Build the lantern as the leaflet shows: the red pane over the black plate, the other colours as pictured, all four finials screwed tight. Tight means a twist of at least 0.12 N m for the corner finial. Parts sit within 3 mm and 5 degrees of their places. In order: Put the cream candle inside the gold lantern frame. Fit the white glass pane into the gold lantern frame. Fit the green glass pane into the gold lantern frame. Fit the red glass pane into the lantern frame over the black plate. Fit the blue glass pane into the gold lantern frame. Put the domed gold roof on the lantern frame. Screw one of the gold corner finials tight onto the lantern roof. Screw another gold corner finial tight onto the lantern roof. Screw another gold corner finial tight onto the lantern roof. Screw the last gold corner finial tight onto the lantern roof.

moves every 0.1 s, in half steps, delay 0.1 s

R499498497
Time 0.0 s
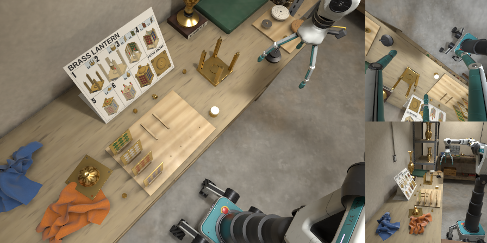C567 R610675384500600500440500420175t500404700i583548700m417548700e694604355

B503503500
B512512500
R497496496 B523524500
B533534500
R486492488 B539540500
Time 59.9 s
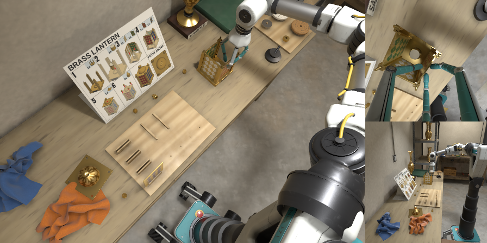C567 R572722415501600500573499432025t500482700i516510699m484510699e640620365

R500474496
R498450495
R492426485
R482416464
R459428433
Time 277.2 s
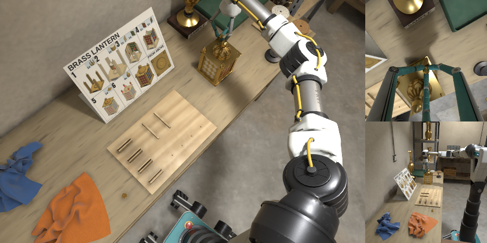C567 R563715445499600499590500457014t500488699i510507699m487508700e600640358

Ri501500500
R501496494500506500500t500498500i501501500m499500500
R500496491500466500500t500497500i501502500m499500500
R500496491502418501500t500496500i503502500m497501500
R502494492503376499500t500494500i505503499m496501499e499492502
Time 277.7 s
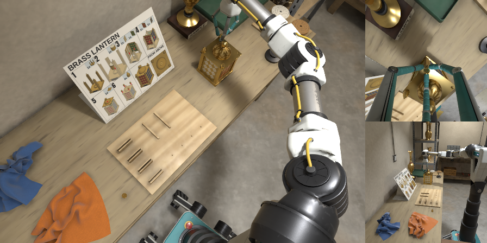C567 R563714445499600499585500447020t500485699i513509700m485510700e600640358

R502494492503356499500m498500499e495492506
R503494495503348499500i503501500e492490507
R500496496500348500500
R500496496500346500500
R500498496500348500500
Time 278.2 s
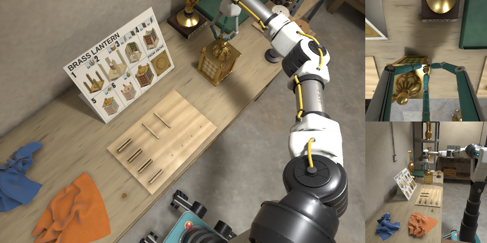C567 R563714444500600500588500547029t500480699i518511699m482510699e601638359

R501498494502346501500
R501496494502346501500
R501496494502346501500
R500496496500348500500e485494504
R502496496500348500500
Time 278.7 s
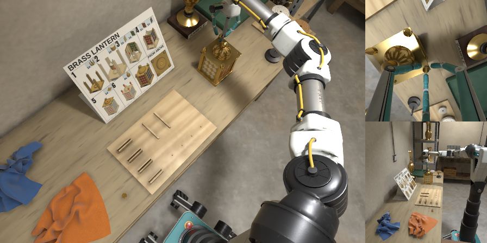C567 R563714444499600500495500600029t500480699i518511699m482510699e602637359

R502494496502348501500
R502496496502346501500
R500496496502346501500
R500496496503346499500
R500496496503348499500
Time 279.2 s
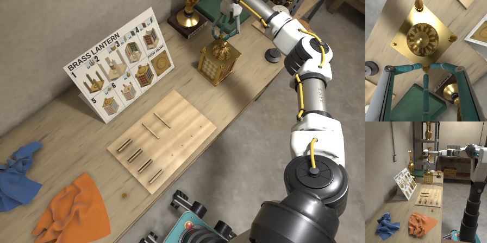C567 R563714444499600500408499539029t500480699i518511699m482510699e602636359

R501496494503348499500
R501496494500348500500e485496504
R500496496500346500500
R500496496500346500500
R500496496502346501500
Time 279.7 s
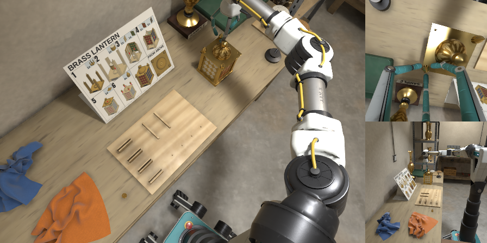C567 R563714444499600499424499434029t500480699i518511699m482510699e602635359

R501496494502346501500
R501496494503348499500
R500496496503348499500
R500498496502380501500t500504500i496497500m504498500
R500496496502426501500
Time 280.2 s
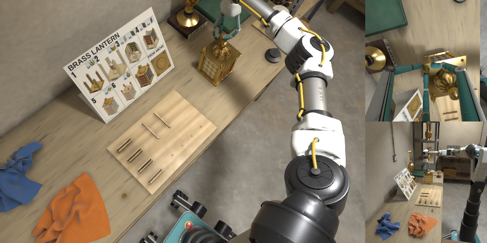C567 R563714444500600500526500403028t500480699i518511699m482510699e602634359

R500496496500468500500t500504500i496498500
Rt500504500i496498500m504498500
Rt500504500i496498500
Rt500504500i500499500m504498500
Rt500502499i496497498m503498499
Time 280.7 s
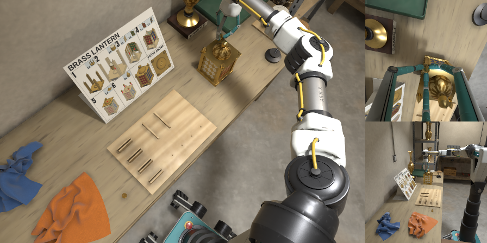C567 R563714444500600499547500411016t500486699i513508700m487507700e602634359

Rt500507497i489493495m510494496
R503498495502514501500t500509497i486492495m512493495e494498504
R503498495502558501500t500508497
R503496495500606500500m511495496
R500496496500638500500i488494496
R500496496498650499500t500509497
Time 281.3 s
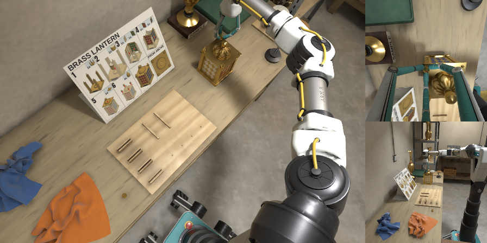C567 R563714444500600500500500400014t500487699i512507699m488507699e602634359

R500496496500652500500t500510497i485493495m513493495
R501496494499654502500t500511496i483492493m514492494e487506505
R501496494500654500500t500512496i482491493m515491494
R501496494500654500500
R500496496500652500500
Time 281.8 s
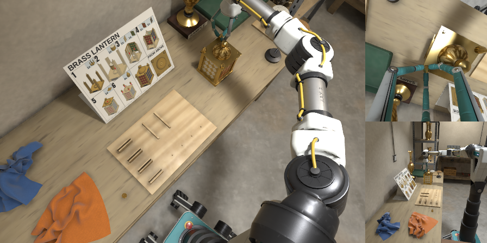C567 R564714444500600500410500456013t500487698i512507699m488506699e602635359

R500496496499652502500
R500496496499652502500e485504504
R498496495499654502500
R498496495500654500500
R498496495500654500500
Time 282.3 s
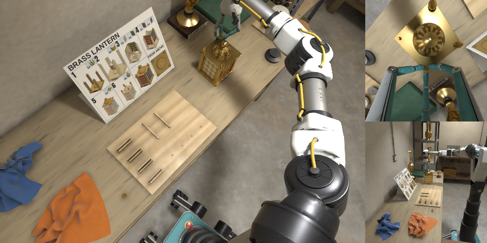C567 R564714444499600500421500562013t500487698i512506699m488506699e602636359

R498496495498652499500
R499496497499652502500
R499496497499652502500m516493494e485506504
R500496496500654500500
R499496497500654500500
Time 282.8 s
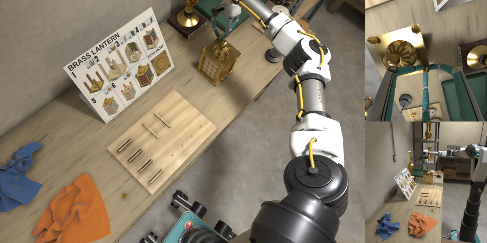C567 R564714444499600499521501598013t500487698i512507699m488506699e602637359

R499496497500654500500
R499496497500652500500
R499496497500652500500
R502496496500654500500e486508502
R502496496500654500500
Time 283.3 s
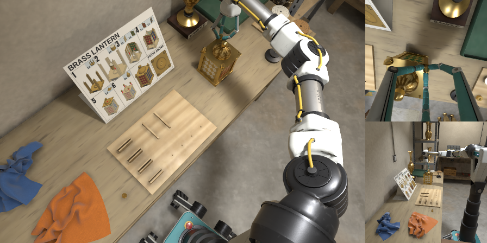C567 R563714444500600499597500524013t500487698i512507699m488506699e601639358

R502496496500654500500
R502496496500640500500t500508498i489494496m511496496
R502496496500598500500t500502499i497498499m503499499
R502496496500552500500t500499500i501500500m499500500
Rt500498500i501501500m499500500
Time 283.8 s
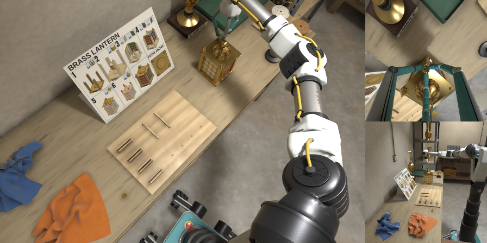C567 R563714444499600500581500441016t500486699i513507699m487507699e600640358

R500496496500488500500t500498500i501501500m499500500
R500496496500440500500t500498500i502501500m498501500e489492504
R501498494502394501500t500497500i503502500m497502500
R501496494502364501500t500498500
R503496495502352501500t500498500i502501500
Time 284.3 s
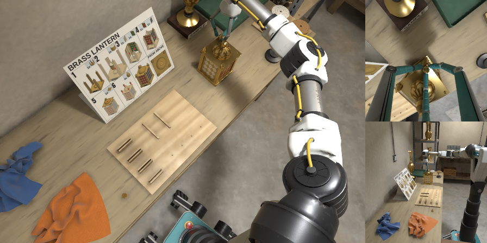C567 R563714444499600500599501484024t500482699i516509699m483509699e601639358

R500496496502348501500t500498500m499501500
R500496496503348499500t500498501i501501500
R500496496503348499500
R501496494502346501500
R500496496500346500500e485496504
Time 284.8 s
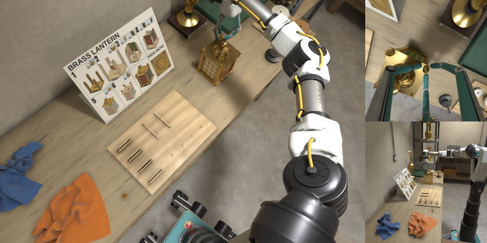C567 R563714444499600500558500581028t500480700i517511700m482510699e602638358

R500496496500346500500
R502496496501348498500
R502496496502348501500
R503496495502348501500
R501496494502346501500
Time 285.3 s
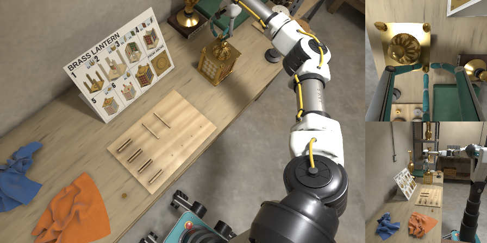C567 R563714444499600500452500588028t500480700i517511700m482510699e602637359

R501496494502346501500e492494503
R500496496503346499500
R500496496501348498500
R500496496501348498500
R500498496500348500500
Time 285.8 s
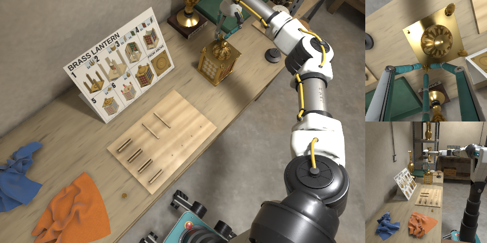C567 R563714444500600500400500495028t500480700i517511700m482510699e602635359

R500496496502346501500
R500496496502346501500
R501496494502346501500e489496504
R501496494503348499500
R500496496503348499500
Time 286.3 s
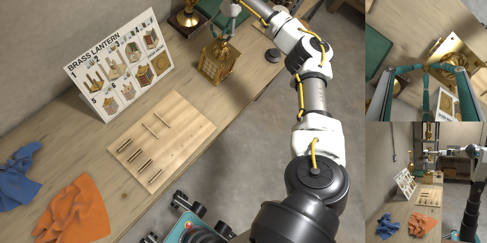C567 R563714444499600500461499408028t500480700i517511700m482510699e602634359

R500496496502346501500
R500496496500360500500t500504500i497498500m503498500
R500496496500402500500t500506500i496497500m504498500
R500496496500448500500t500506500i496497500m504498500
R502496496502480501500t500506500i496497500m504498500
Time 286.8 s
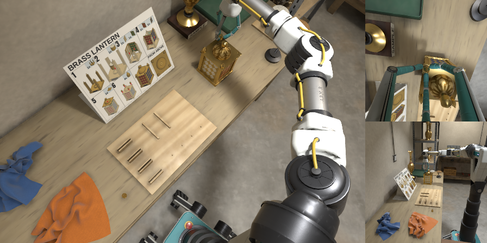C567 R563714444500600499545500411018t500486700i514508700m486508699e602634359

Rt500506500i495497500m504498500
Rt500502499i498499499m501499499
Rt500506497i492495496m508495497
R501498494t500512495i486491493m515491494
Rt500515495i482489493m518490493
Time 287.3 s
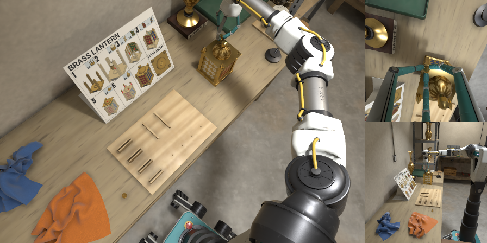C567 R563714444499600500548500412015t500488699i512508699m487507699e602634359

Rt500514495i483489493
R500496496500502500500t500513495i485490494m515491494
R500496496500536500500t500510497i489492496m511493496
R500496496500584500500
R500496496500626500500e487502505
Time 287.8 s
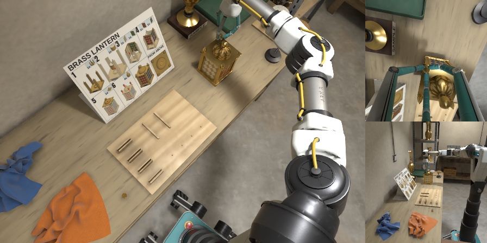C567 R563714444499600500531500405014t500488699i512507699m488508699e602634359

R500496496498646499500
R500496496498652499500t500511496i487492495m511491495
R500496496498654499500t500512496i484491494m513489494
R501496494500654500500t500514495i482490493m515488493
R501496494500654500500
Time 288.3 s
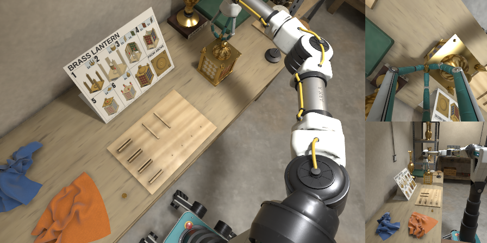C567 R563714444500600500430499428014t500488699i513507699m489508699e602635359

R501496494500652500500
R500496496500652500500e485506504
R500496496500652500500m514488494
R500496496499654502500
R500496496499654502500
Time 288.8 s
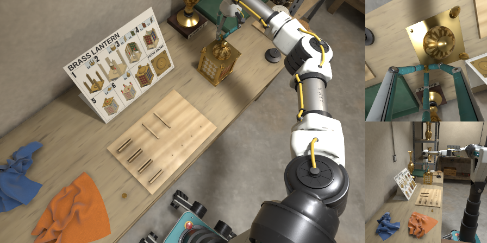C567 R564714444500600500405500531014t500487699i512507699m489507699e602636359

R500496496499654502500
R500496496500654500500e484508505
R500496496500654500500
R500496496500654500500
R500496496500654500500
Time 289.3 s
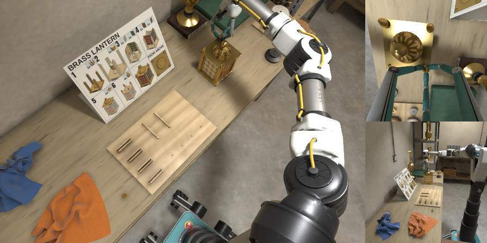C567 R563714444500600500487500599014t500487699i512507699m488507699e602637359

R500496496500652500500e485506504
R500496496500652500500
R500496496499652502500
R500496496499654502500
R500496496500654500500i484490493m514487493
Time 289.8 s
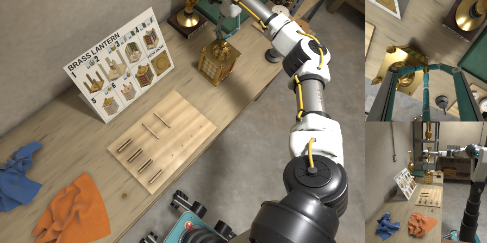C567 R563715444499600500584501555014t500487699i511507699m488507699e601638358

R500496496498654499500
R500496496500654500500e484508505
R500496496500652500500t500513496i486491494m513489494
R500496496500620500500t500506499i494496498m506495498
R500496496500574500500t500499500i501500500m500500501
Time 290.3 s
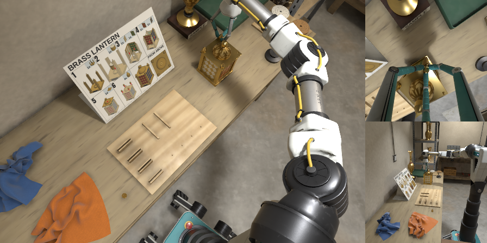C567 R563715444499600500587500452014t500487700i512508699m488507699e601639358

R500496496500532500500i501500500m499500500
R500496496500508500500t500498500i501500500m499500500
R501496494500468500500t500498500i501501500m498500499
R501496494502420501500t500496500i503502500m497501500
R503496495502380501500t500495500i504502500m496502500
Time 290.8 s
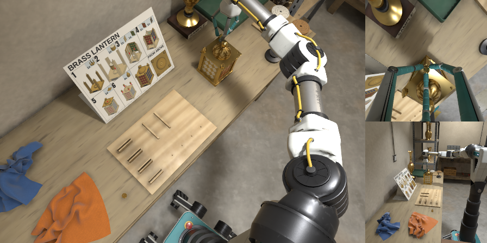C567 R563714444499600499589500454021t500484700i515509700m485508699e601640358

R502496496503362499500t500496500m498502500
R502496496503356499500m499501500e490492506
R500496496502354501500
R501496494500352500500
R501496494500354500500
